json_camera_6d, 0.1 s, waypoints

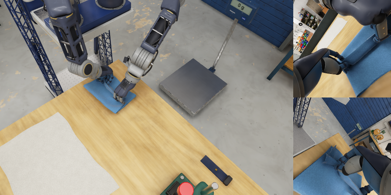R -196 -83 1028, -7 54 84, 69 -58 43, 0, tips 13 26 104, 16 40 104, 4 39 105, -11 38 102. L -110 2 976, -6 54 84, 69 -58 43, 0, tips 17 -41 101, 17 -56 104, 3 -37 105, -10 -43 102. Camera 1757, 6 -54 -84
{"right": {"position": [-0.196, -0.083, 1.028], "rotation": [-0.720, -0.607, 0.336, 0.691, -0.581, 0.430], "gripper": 0.000, "thumb": [0.013, 0.026, 0.104], "index": [0.016, 0.040, 0.104], "middle": [0.004, 0.039, 0.105], "ring": [-0.011, 0.038, 0.102]}, "left": {"position": [-0.110, 0.002, 0.976], "rotation": [-0.719, -0.606, 0.339, 0.692, -0.581, 0.429], "gripper": 0.000, "thumb": [0.017, -0.041, 0.101], "index": [0.017, -0.056, 0.104], "middle": [0.003, -0.037, 0.105], "ring": [-0.010, -0.043, 0.102]}}

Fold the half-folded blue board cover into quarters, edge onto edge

{"right": {"position": [-0.193, -0.083, 1.034], "rotation": [-0.717, -0.606, 0.345, 0.695, -0.582, 0.422], "gripper": 0.001, "thumb": [0.014, 0.041, 0.099], "index": [0.017, 0.029, 0.099], "middle": [0.004, 0.035, 0.103], "ring": [-0.011, 0.039, 0.102]}, "left": {"position": [-0.108, 0.003, 0.983], "rotation": [-0.713, -0.610, 0.344, 0.698, -0.578, 0.423], "gripper": 0.000, "thumb": [0.015, -0.044, 0.098], "index": [0.018, -0.054, 0.104], "middle": [0.004, -0.033, 0.102], "ring": [-0.010, -0.043, 0.102]}}
